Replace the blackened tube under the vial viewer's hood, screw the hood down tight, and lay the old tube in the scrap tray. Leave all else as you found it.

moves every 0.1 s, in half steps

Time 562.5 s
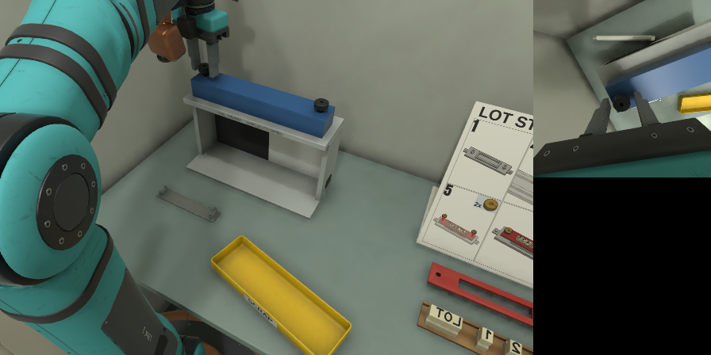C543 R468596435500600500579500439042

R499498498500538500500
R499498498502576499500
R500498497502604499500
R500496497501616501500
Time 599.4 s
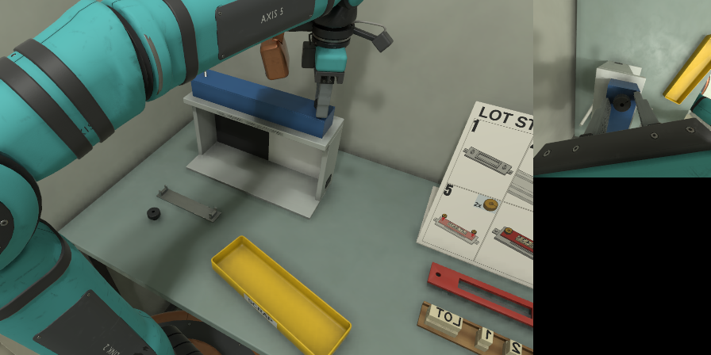C543 R527597402500600500485500401042

R500498498500620498500
R497498499500620500500
R497496499500620500500
R499496498502620499500
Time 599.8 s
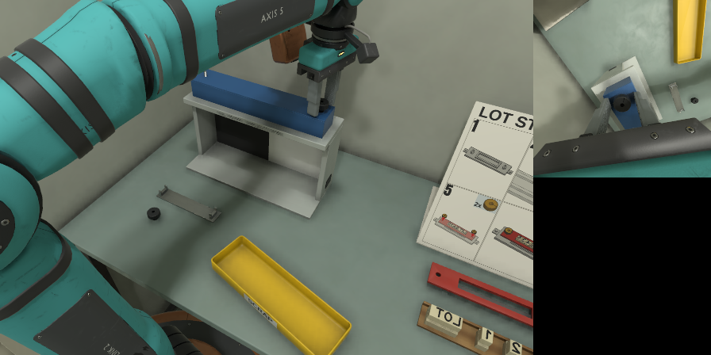C543 R527597402500600499425500433042

R499498499501620499500
R499498497501618498500
R499498497500618500500
R498498498500620500500
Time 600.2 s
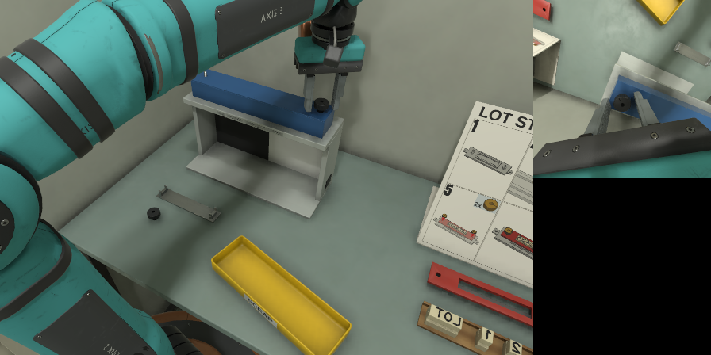C543 R527596402500600500400500496042

R498498498500620500500
R498498498500620498500
R497498499499620498500
R497498499499620498500
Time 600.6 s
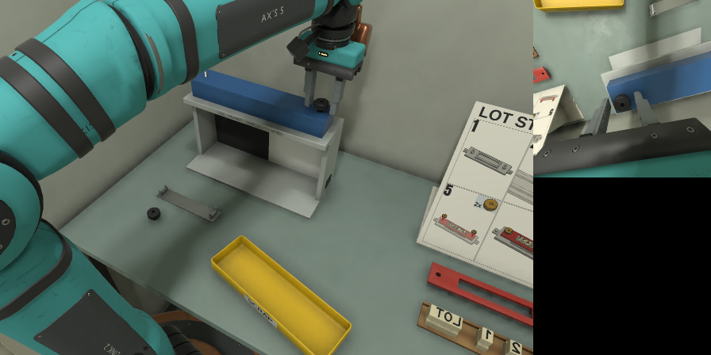C543 R527596402500600499420501561042

R497498500500616500500
R499498499500584500500
R498498499500548500500
hold
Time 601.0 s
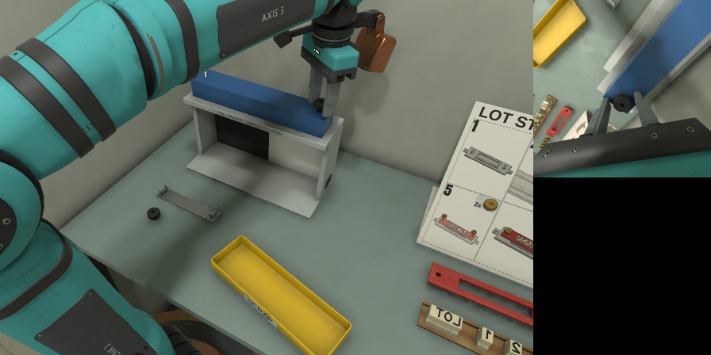C543 R527596402500600499462501592042

hold
hold
R501498498
hold
hold
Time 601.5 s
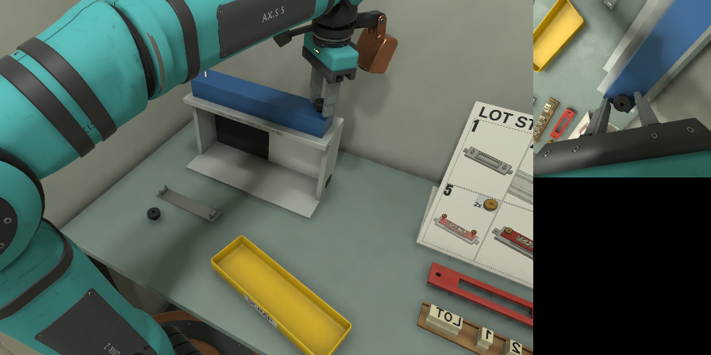C543 R527596402500600499464501593042

hold
R499496497500500500492
hold
R498498499500500500492
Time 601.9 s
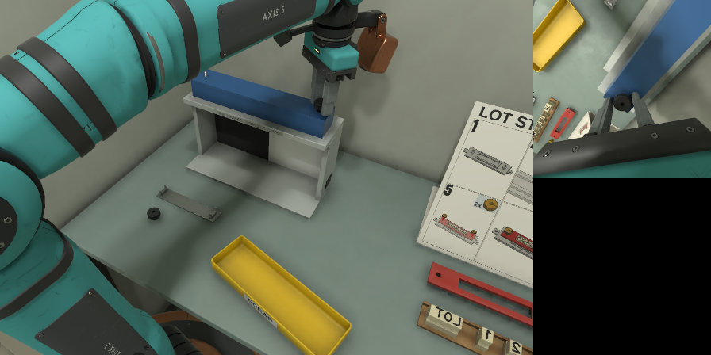C543 R527596402499600499464501593028

hold
R499498497500500500492
hold
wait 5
R499498497500482500500
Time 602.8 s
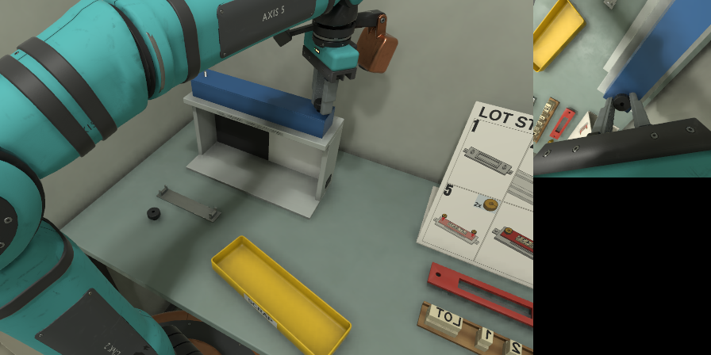C543 R527596402499600499464501593027

R498498499500446500500
R498498499500410500500
R498498499500388500500
R497498498502382501500
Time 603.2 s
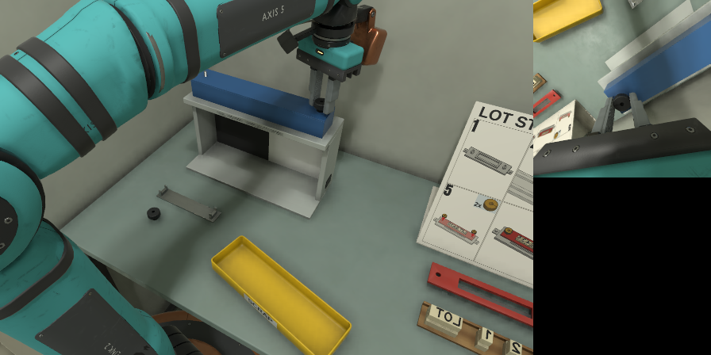C543 R527596402500600499430501571027

R497498497501380501500
R498498497501380502500
R499498498501378502500
R499498498501378502500
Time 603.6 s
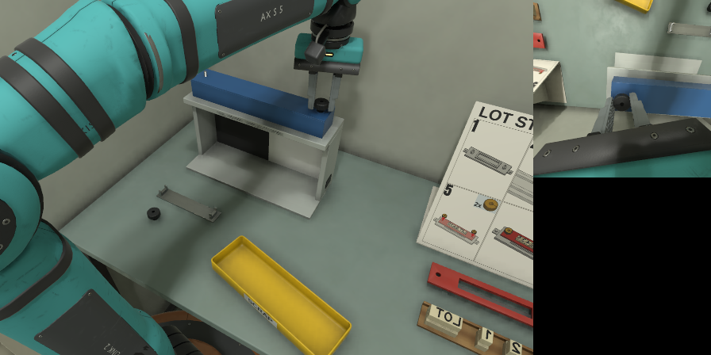C543 R527596402501600499401501510027

R500498498500378502500
R500498498500380502500
R498498499499380502500
R498498499499380502500
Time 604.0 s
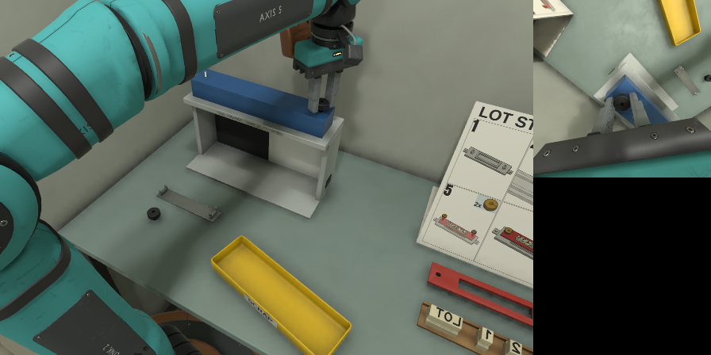C543 R527596402501600500417501444027

R498498499501378503500
R499498499500378503500
R499498498498378501500
R499498498500378500500
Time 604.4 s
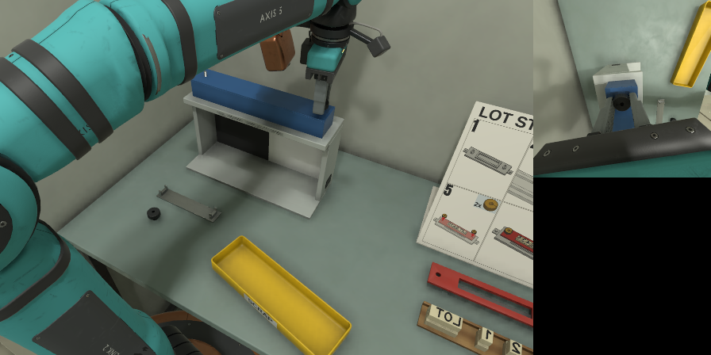C543 R527596402500600500473500404027

R499498498500380500500
R500498498500396500500
R500498498500434500500
R500498498500468500500
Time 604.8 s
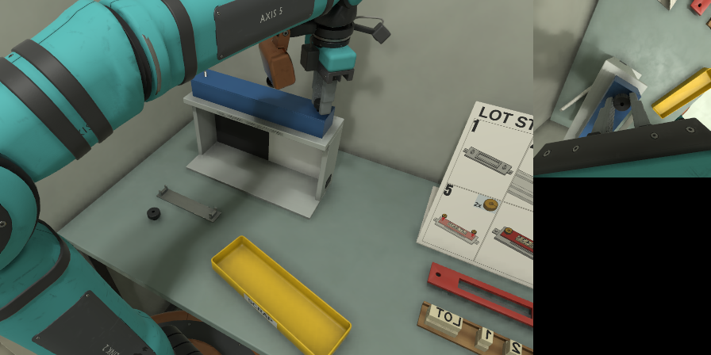C543 R527596402500600501532501405027

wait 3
R499496497
R499494497
hold
hold
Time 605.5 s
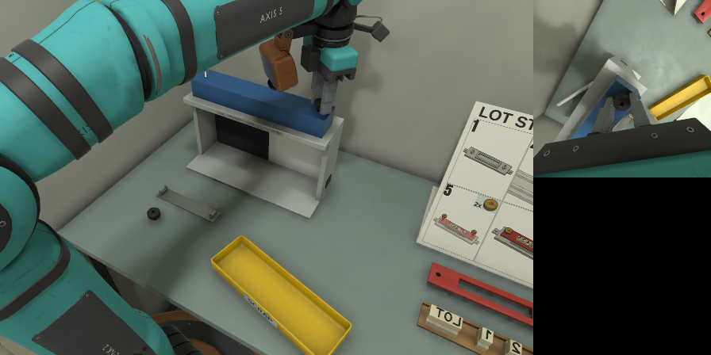C543 R527596402500600501537501407027

R499498497500500500515
hold
hold
hold
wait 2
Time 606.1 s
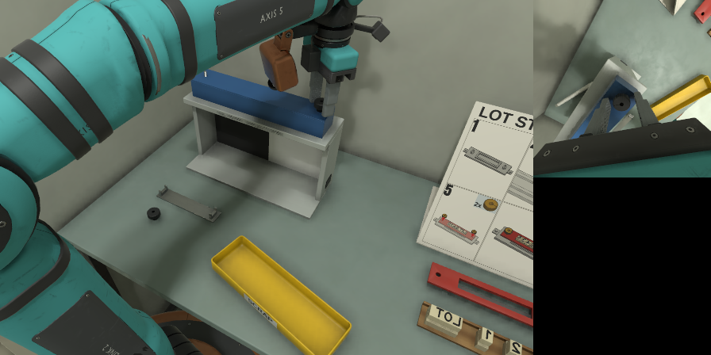C543 R527596402500600501537501407042

R498498499500514500500
R498498499500550500500
R498498499500586500500
R501498498500608500500
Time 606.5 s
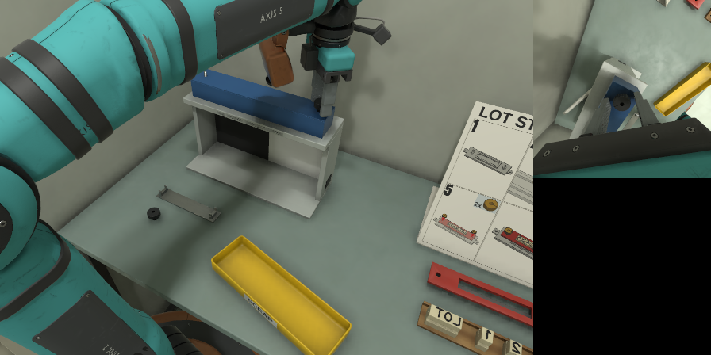C543 R527596402500600500515500401042

R500498498500616500500
R500498498500618498500
R500498498500620498500
R499498498500620500500
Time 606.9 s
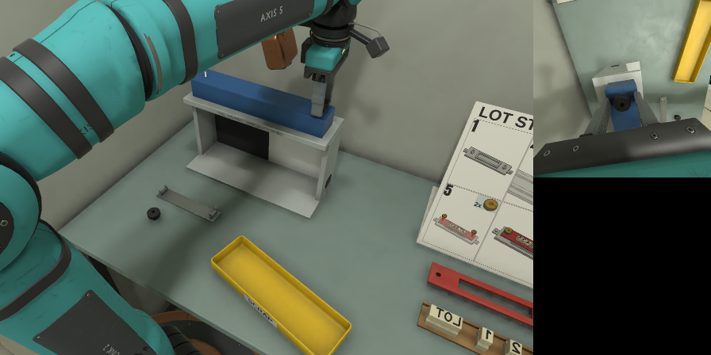C543 R527596402501600500450500413042

R499498498500620500500
R499498498502620499500
R497498497501620498500
R497498498501620498500
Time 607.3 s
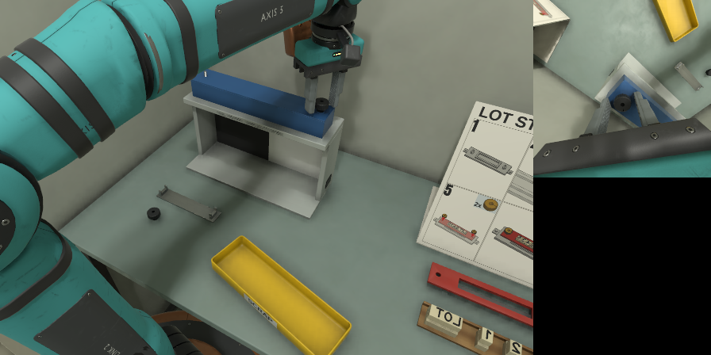C543 R527596402501600499406500465042

R496498499500620500500
R498498500500620500500
R500498498500620500500
R500498498500618498500
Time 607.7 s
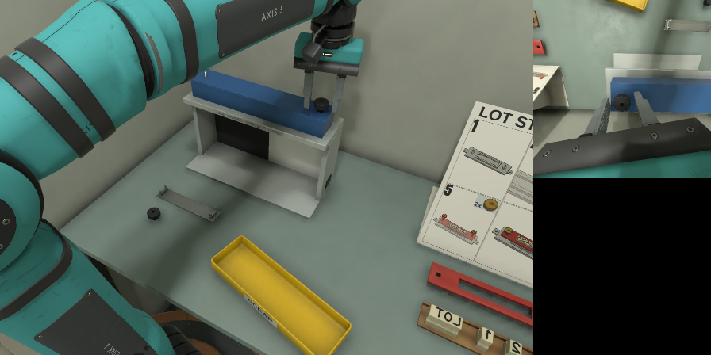C543 R527596402500600499406500533042

R499498498499618498500
R499498498499620498500
R499498498500612500500
R497498497500578500500
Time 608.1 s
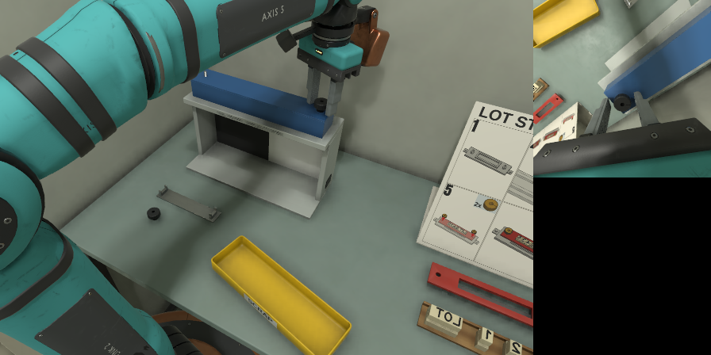C543 R527596402500600499447501585042

hold
R498498499
hold
hold
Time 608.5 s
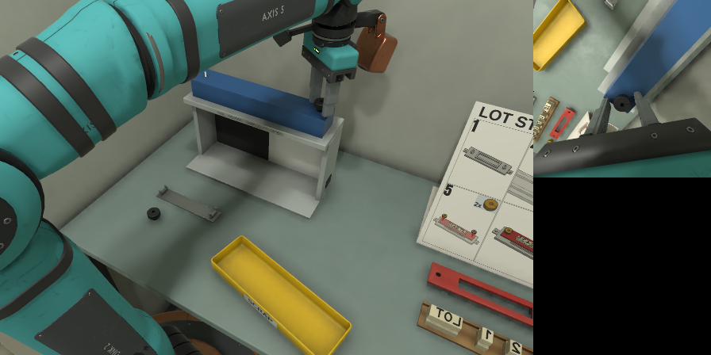C543 R527596402499600499463501593042

R498498499500500500500
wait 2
R499498497500500500492
hold
R499498497500500500492
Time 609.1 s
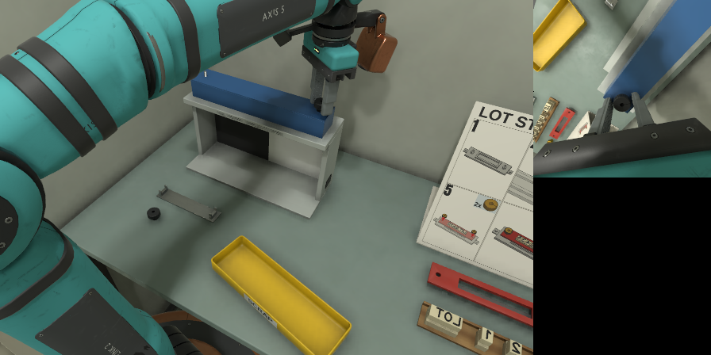C543 R527596402499600499463501593034

hold
R498498499500500500492
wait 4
R499498497
hold
hold
